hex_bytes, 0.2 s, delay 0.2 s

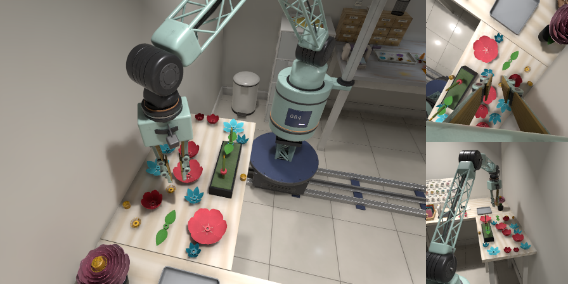R -113 582 459, 1 100 1, -98 2 -21, 30. Base. Camera 788, 0 70 71, 100 0 0

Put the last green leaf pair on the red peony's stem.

8E890398A8167FF813D4A800800800
